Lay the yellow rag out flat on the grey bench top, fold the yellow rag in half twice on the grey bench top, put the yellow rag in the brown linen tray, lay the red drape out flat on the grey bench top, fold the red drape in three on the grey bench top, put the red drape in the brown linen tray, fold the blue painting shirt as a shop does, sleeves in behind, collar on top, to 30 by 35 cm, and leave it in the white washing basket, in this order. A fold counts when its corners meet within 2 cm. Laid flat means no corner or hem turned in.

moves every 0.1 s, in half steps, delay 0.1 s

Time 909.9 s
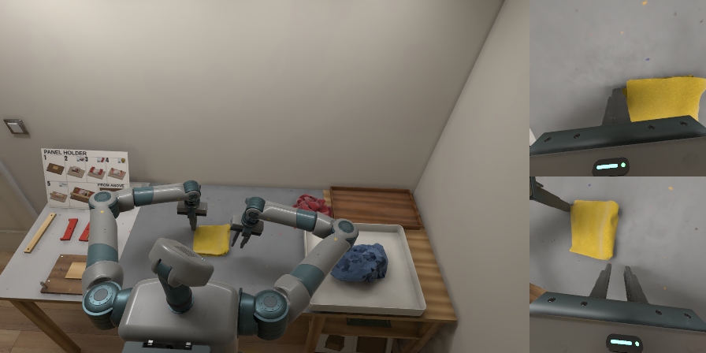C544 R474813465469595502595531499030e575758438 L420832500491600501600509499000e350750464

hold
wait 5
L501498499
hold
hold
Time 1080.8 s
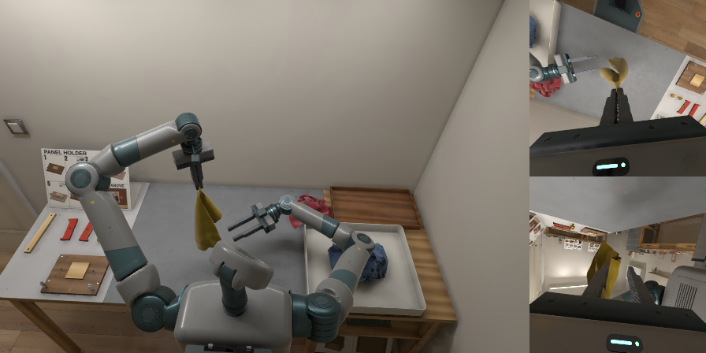C544 R469788460413517454546500411046e596781440 L443725468500600500410500457003e370682432

hold
hold
hold
hold
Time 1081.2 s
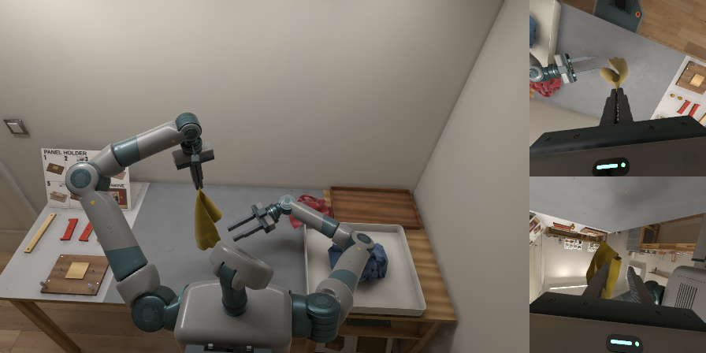C544 R469788460413517454546500411046e596781440 L443725468500600500410500457003e370682432

hold
hold
hold
R501498496500500500494
R501498493500506497500
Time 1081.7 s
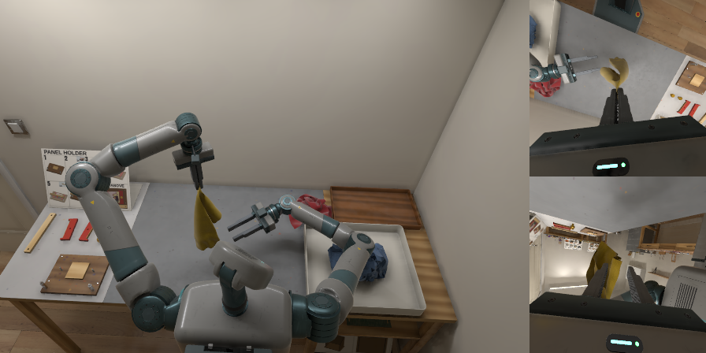C544 R469788460413517454546500411039e596781440 L443725468500600500410500457003e370682432

R502496489501512496500e528484490
R501494484504524493500
R500490479504534493500
R499490477504540493500
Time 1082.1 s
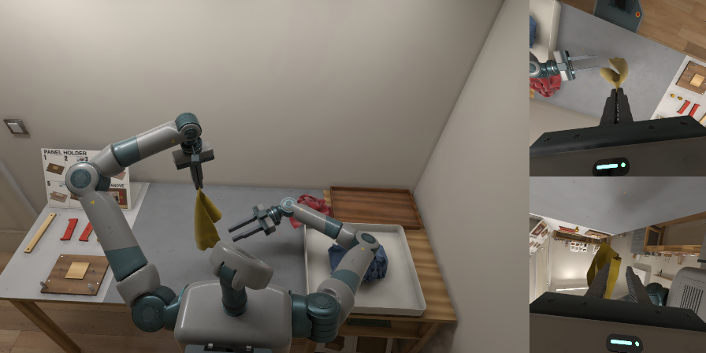C544 R469787459410520462539499408040e599779439 L443725468500600499410500457003e370682432

R499488477501542496500
R500490479501542499500
R500490479500544503500
R502490477502544507500
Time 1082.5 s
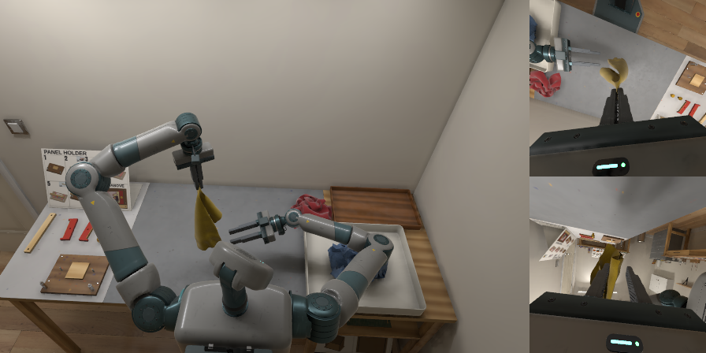C544 R469786456404523484516500401040e610773433 L443725468500600500410500457003e370682432

R499488477502542510500
R485490481499530510500
R471492487499518507500
R454502494499508504500
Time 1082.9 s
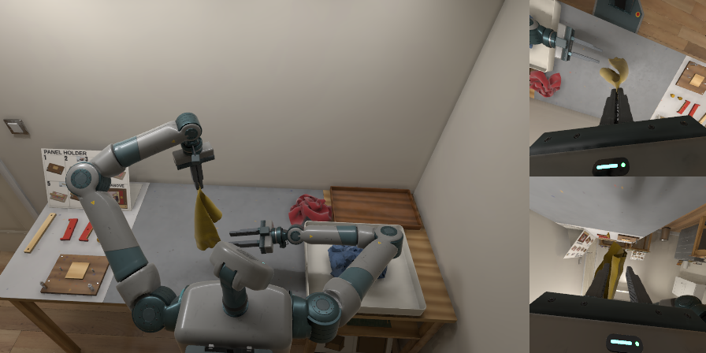C544 R468785453402519505495500400040e616759432 L443725468500600500410500457003e370682432

R448508498
R443512500
R445510501
R456506501e442472540
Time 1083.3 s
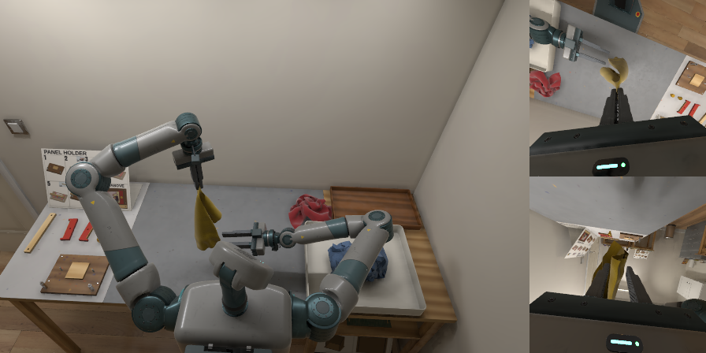C544 R459786453402517507493500400040e607748441 L443725468500600499410500457003e370682432

R469502501
R483500501
hold
hold
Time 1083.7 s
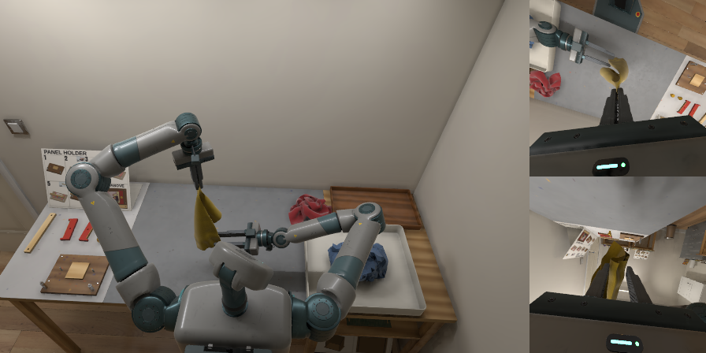C544 R454787453402518507493500400040e599744447 L443725468500600500410500457003e370683432

hold
hold
hold
hold
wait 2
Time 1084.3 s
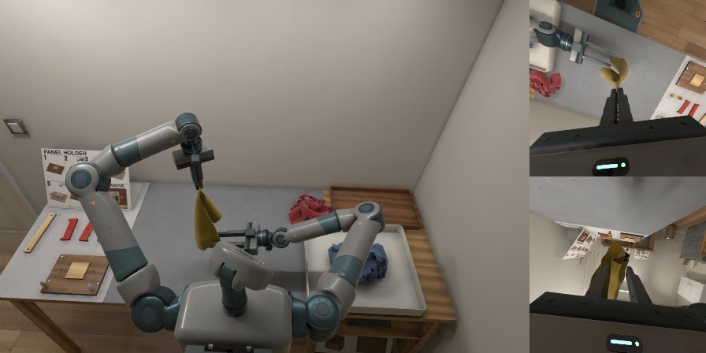C544 R454787453402518507493500400040e599743447 L443725468500600500410500457003e370683432

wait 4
R500498497500500500460
hold
hold
hold
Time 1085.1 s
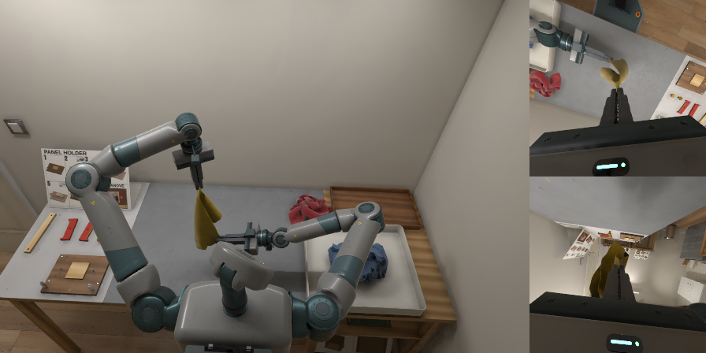C544 R454787453402518507493500400003e599743447 L443725468500600500410500457003e370683432

hold
hold
hold
hold
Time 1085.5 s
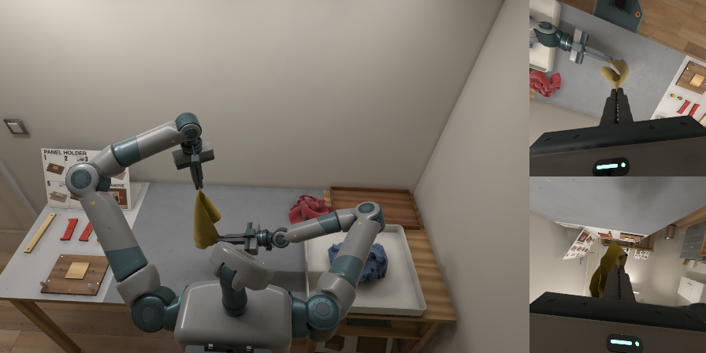C544 R454787453402518507492500400003e599743447 L443725468500600500410500457003e370683432

hold
hold
hold
R508498497500500494500 L500506494501494501500
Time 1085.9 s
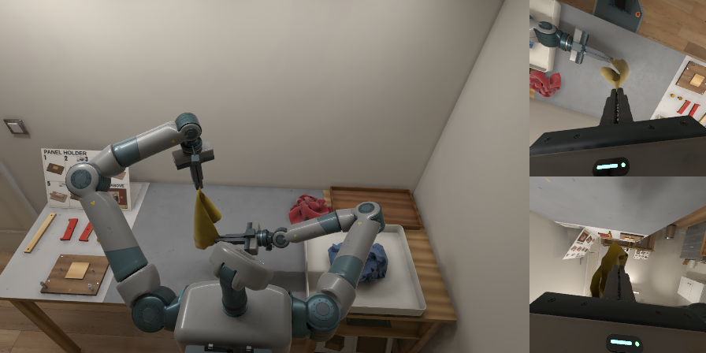C544 R454787453402518507492500400003e599743447 L443725468500600500410500457003e370683432

R520496496499500486500 L497516492501486501500
R535496500499498475500 L492530488500476500500e484502494
R550496502497496465500 L488540484500466500500
R558496504495496458500 L486548479500460500500
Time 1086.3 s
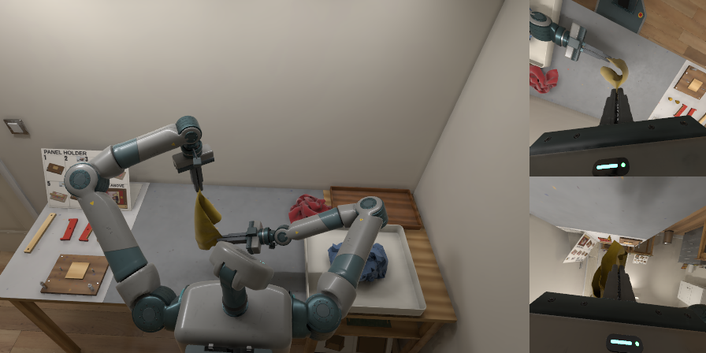C544 R459787454404528506493500400003e599731446 L442729467500600500415500447003e368683431

R565496503495496455500 L486556479500456500500
R568494500496498453500 L485560478500456500500
R568492497499498453500 L483564477500456500500
R565492494501498455500 L485564475500458500500e473516489
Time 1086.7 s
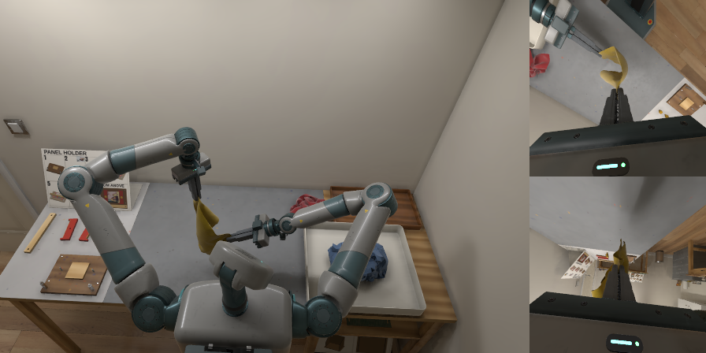C544 R469786454414551504495499400003e598707440 L439739464499600500431500428003e363685430

R562494494499500456500 L483564474501460501500
R562494494499500456500 L482566475501462501500
R562496494499500459500 L479568476501462501500
R559496494499500459500 L478570477500464503500
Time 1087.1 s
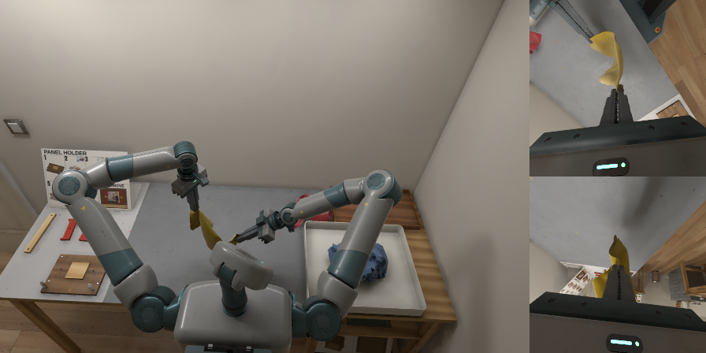C544 R479786453428570504495500400003e593687433 L436750460499600500449500414003e359688428

R555496493499498459500 L478570477500466503500e480520495
R555494490499498459500 L480570477500468503500
R556494489498498458500 L483570477502468504500
R555494487499500456500 L488570478502468504500
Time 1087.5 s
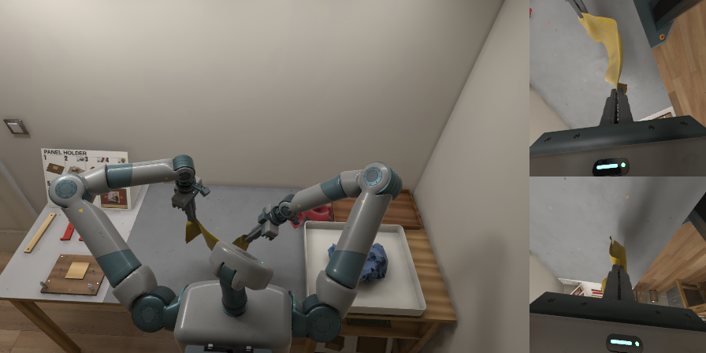C544 R488785452446584502496500400003e586674426 L433762457497600500466499406003e356691427

R552496488498500455500 L489570479503470503500
R549494485499500453500 L488566484503472503500
R547492484499500453500e428450478 L488566484501472501500e495518509
R544492481499500453500e434462486 L488564484500474503500
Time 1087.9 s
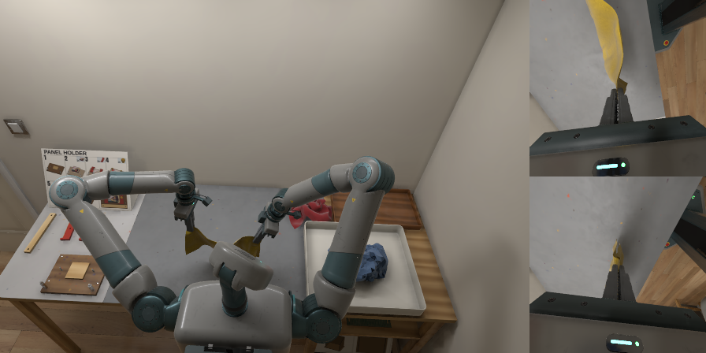C544 R496784450469595502496500400003e574663421 L431774454495600501482500402003e354695428

R543494482499500456500e443478497 L489560485500476503500
R535496486498500463500 L494550486502482504500
R525496490499500475500e469496507 L497536489501488501500
R514498494499500483500 L500522492
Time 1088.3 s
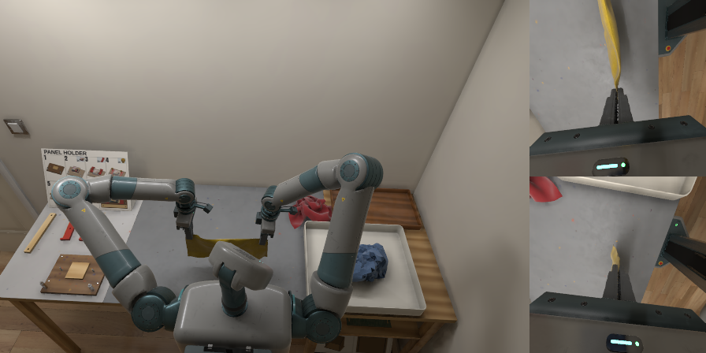C544 R502784448488599501496500400003e567660420 L429782452493600500493500400003e354696429

L500508494500496500500
R504498496500500497500
R503498497
hold
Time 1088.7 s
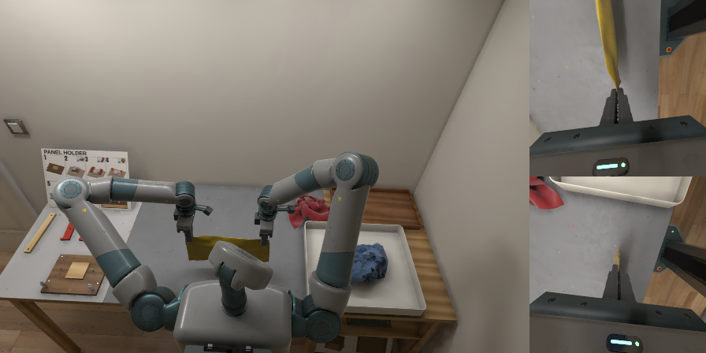C544 R503784448493600500495500400003e564659420 L429784452493600500495500400003e354697430

hold
hold
hold
hold
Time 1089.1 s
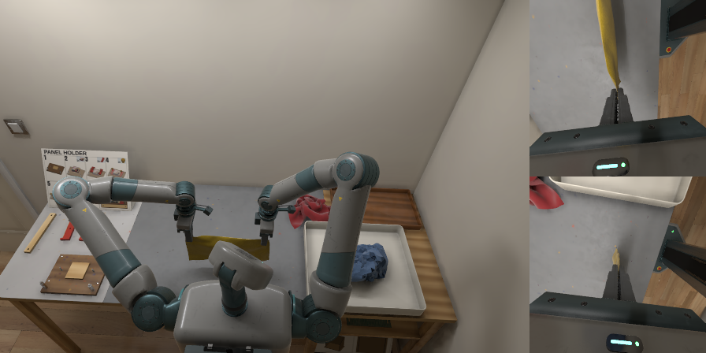C544 R503784448493600500495500400003e565659420 L429784452493600500495500400003e354697430

hold
hold
hold
hold
hold
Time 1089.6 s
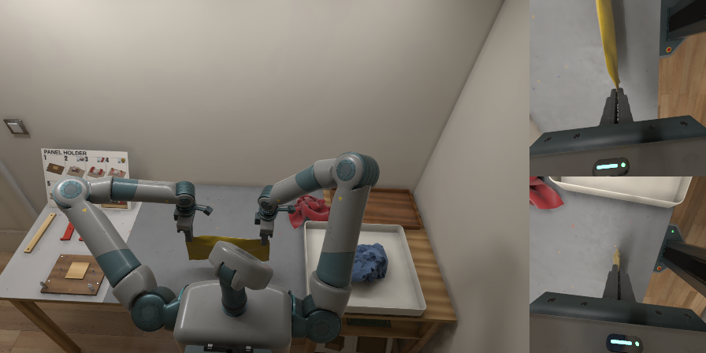C544 R503784448493600500495500400003e565659420 L429784452493600500495500400003e354697430

hold
hold
R501500490494500500500e515518516 L502500489494500500500
R500502479487500499500e527534530 L500502479487500499500
R503506467474498498500e539556549 L501506466477498498500
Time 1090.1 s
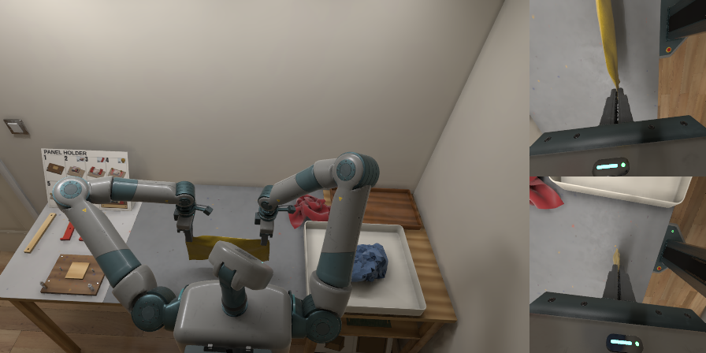C544 R503784447493600499495499400003e566661422 L429784451493600499495498400003e354698430

R504510457464498497500 L501508457467498497500
R503514455459498498500 L501512452459498498500
R502516453456498498500 L499514453456498498500
R499518459455498499500 L499516459455498499500
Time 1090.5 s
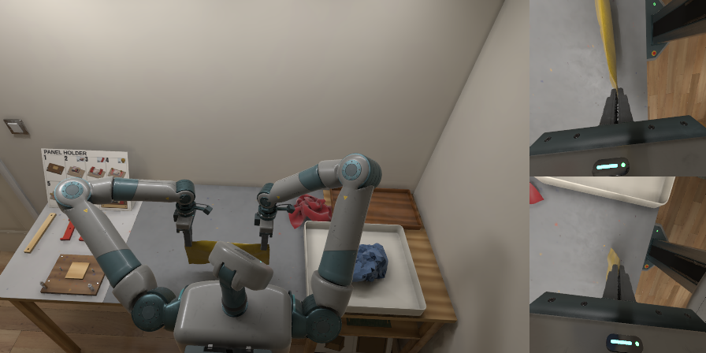C544 R503786441495598481496480402003e571671430 L429786445494598481496480402003e354702432

R498520466453498501500 L503518464455498499500
R499522475455500502500 L503522470456498501500
R500524479455500502500 L503524476455500502500e529538543
R502528480455500502500 L503530479455500502500
